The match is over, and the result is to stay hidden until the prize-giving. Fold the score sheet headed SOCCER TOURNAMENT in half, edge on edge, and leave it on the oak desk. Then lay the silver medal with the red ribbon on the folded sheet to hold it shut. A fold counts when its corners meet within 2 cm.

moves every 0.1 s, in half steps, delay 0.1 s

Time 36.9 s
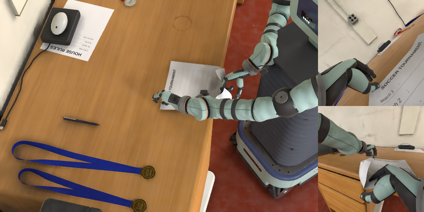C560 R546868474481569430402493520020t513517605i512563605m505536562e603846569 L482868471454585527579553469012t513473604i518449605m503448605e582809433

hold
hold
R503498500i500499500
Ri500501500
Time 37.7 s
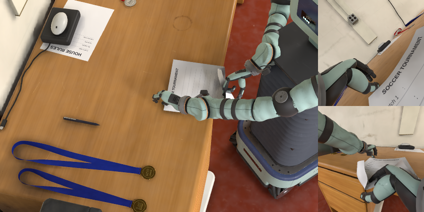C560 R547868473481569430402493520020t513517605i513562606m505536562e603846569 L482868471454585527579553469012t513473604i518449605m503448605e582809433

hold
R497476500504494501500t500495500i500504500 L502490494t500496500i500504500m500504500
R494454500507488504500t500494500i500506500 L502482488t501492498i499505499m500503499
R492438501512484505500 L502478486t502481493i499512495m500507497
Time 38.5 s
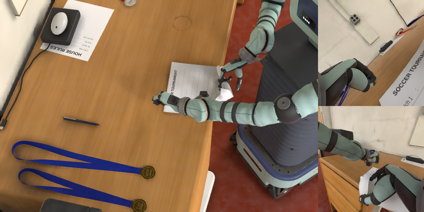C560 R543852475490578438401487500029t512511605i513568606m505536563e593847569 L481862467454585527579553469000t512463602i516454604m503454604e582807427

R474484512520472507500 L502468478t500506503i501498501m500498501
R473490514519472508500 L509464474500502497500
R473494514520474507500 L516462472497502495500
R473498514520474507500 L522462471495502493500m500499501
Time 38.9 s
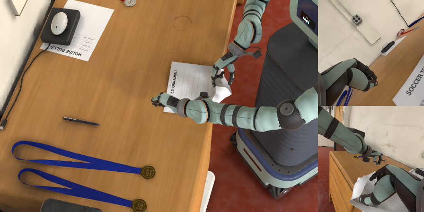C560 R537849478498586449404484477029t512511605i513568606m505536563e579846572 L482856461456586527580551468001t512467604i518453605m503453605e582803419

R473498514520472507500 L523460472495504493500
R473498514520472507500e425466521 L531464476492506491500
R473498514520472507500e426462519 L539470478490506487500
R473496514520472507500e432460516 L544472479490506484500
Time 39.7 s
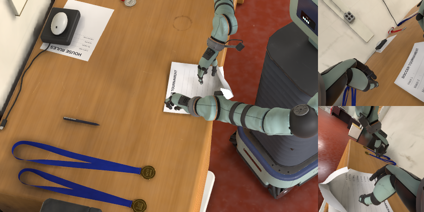C560 R523850485503598481427489433029t512511605i513568606m505536563e547829581 L497842451473595516584532456003t512469605i518453605m503452606e584774400

R473504514520472507500 L540476484490506487500
R476516513520474507500 L534478487492504488500
R477530512518476507500 L529482488493504489500
R486544507512484505500 L527484489495504491500
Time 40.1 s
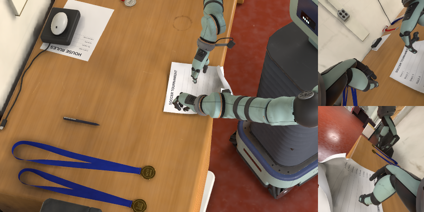C560 R518854488501600495440496420029t512511605i513568606m505536563e541822582 L503839447480597512585523452003t512469605i518453605m503452606e584762401

R495552503506492502500 L525484492495502493500
R502548501 L517490496497502495500
R503540500
R503530500 L504496501
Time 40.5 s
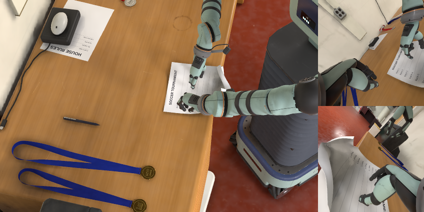C560 R516865489499600499445499416029t512511605i513568606m505536563e542824582 L507837446485598510585518450003t512469605i518453605m503452606e584751405

R503522500
R504510498
R501502498
R491500498
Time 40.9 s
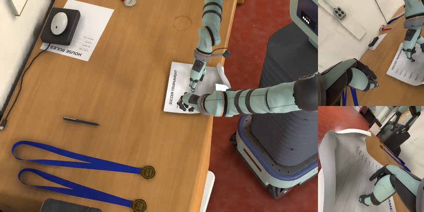C560 R516869489499600499445499416029t512511605i513568606m505536563e544826582 L507837446485598509585518450003t512469605i518453605m503452606e583750406

R481500495t501500500
R471500491
R464500490
R457500490t499502500 L503498500
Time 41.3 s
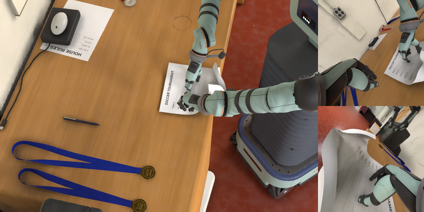C560 R511869488500600499445499416031t514509605i513568605m505536563e542825580 L507837446485598509585517450003t512469605i518453605m503452606e583750406

R451500487
R451500487t498503500
R454500490
R461500491t498503500
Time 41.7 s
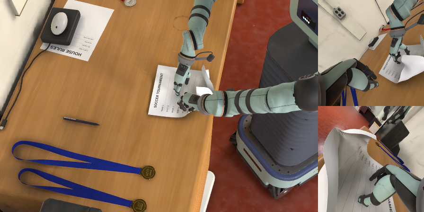C560 R500869485500600499445499416031t513509605i513568605m505536563e537823576 L507837446485598509585518450003t512469605i518453605m503452606e583750406

R471500491t498504500
R484500494
hold
hold
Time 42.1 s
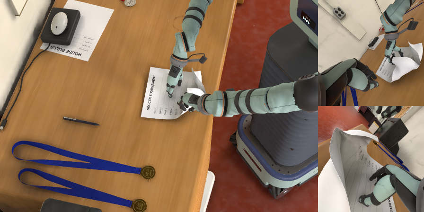C560 R495869484500600499445499416030t512510605i513568606m505536563e534821573 L507837446485598509585517450003t512469605i518453605m503452606e583750406

hold
hold
Rt500503500
hold
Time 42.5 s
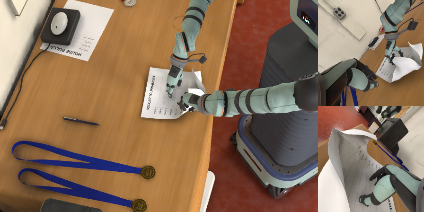C560 R495869484499600499445499416030t512510605i513568606m505536563e534821573 L507837446485598509585518450003t512469605i518453605m503452606e583750406

Rt500504500
hold
hold
hold
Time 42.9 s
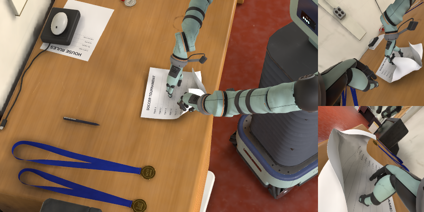C560 R495869484499600499445499416029t512511605i513568606m505536563e534821573 L507837446485598509585517450003t512469605i518453605m503452606e583750406

hold
hold
Rt501503500
L494502508497502503500
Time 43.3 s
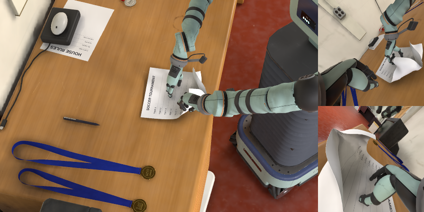C560 R495869484499600499445499416029t512511605i513568606m505536563e534821573 L507837446485598509585517450003t512469605i518453605m503452606e583750406

L477512525492506506500
L459522539488508511500
R502502501 L449526548486512514500
L446534552486512514500
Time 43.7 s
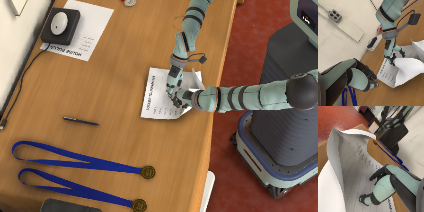C560 R495869484499600499445499416029t513511605i513568606m505536563e534821573 L498841453479598503580519443003t512469605i518453605m503452606e578757414

L446544552486512514500
L457558539490510512500
L476572522494506508500
Rt500502500 L492576506
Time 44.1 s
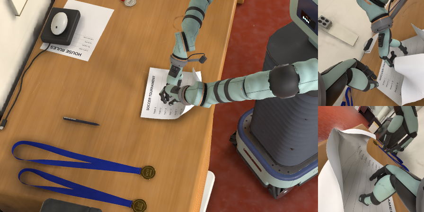C560 R495869484499600499445499416028t513511605i513568606m505536563e534821573 L490852461472596497574520436003t512469605i518453605m503452606e573767426

L499566502
L513550503500498503500
Rt500501500 L533530507
L548512509
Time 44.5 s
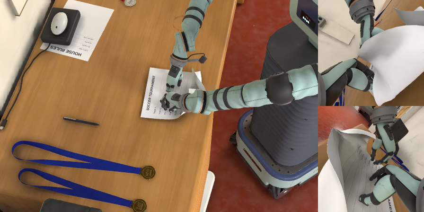C560 R495869484500600499445499416029t513511605i513568606m505536563e534821573 L492866463471596497574520436003t512469605i518453605m503452606e574785425

L549504510
L549502507
L550504506
L550504500
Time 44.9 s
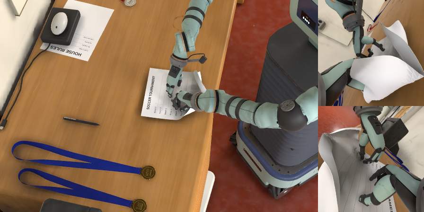C560 R495869484499600499445499416029t513511604i513568606m505536563e534821573 L501868464471596496574520436003t512469605i518453605m503452606e581793413

L549504494
L549502489
L545500483
L545500480t501501500
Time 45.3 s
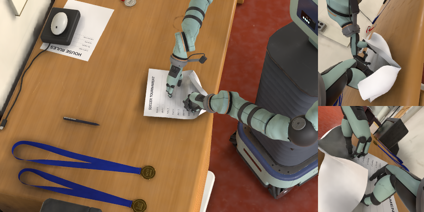C560 R495869484499600499445499416029t513511604i513568606m505536563e534821573 L511868462471596497574520436003t512468605i518453605m503452606e588799404

Rt500501500 L546500479
L545498478t501502500
Ri500500499 L545498475
Rt499500499 L545502475
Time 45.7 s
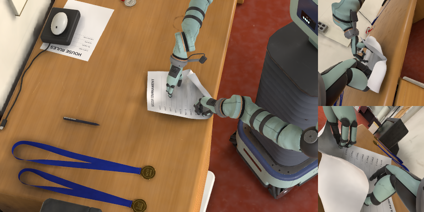C560 R495869484499600499445499416028t513511604i513568605m505536563e534821573 L522868457471596497574521436001t513466604i518453605m503452606e598802394

Rt499500500 L543508476t500505501e530502473
L538512480t500505501
Rt499500500 L533518483
Ri500500501 L523520488t500501501
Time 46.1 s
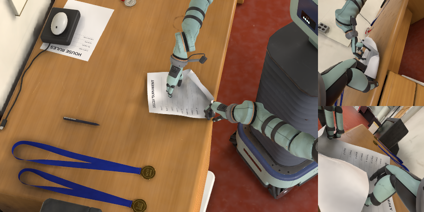C560 R495869484499600499445499416029t513511604i513568605m505536563e534822573 L530870452470595497574521436009t513471605i517446607m503452606e605803388

L514518493t500499500i500508498
Lt500498500i501512497
Rt499499501 Li501516496
Li501518496
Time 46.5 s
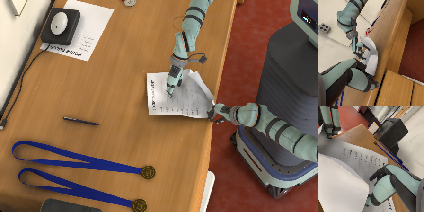C560 R495869484499600499445499416028t513511604i513568605m505536563e534822572 L531870452469595498574522437010t513470605i517441608m503452606e607804388

Li500519495
Li500521494
Li500523493
Rt499498500 Li500524492
Li500525491
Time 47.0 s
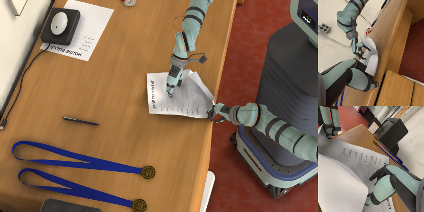C560 R495869484499600499445499416028t513511605i513568606m505536563e534822572 L531870452469595498574523437009t513469605i517443608m503452606e607804388

Li500525490
Li500526489
L507518495i499526488
Li497524488
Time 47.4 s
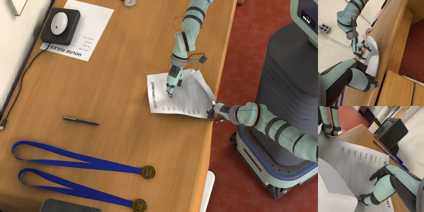C560 R495869484500600499445499416028t515511605i513568606m505536563e534822572 L531870452470595498574522437004t513469605i520453605m503452606e607804388

Rt495497500 Li497511494
Li501493504
R500502503t496498500 Li501488506m500496502
L499500502i501488505
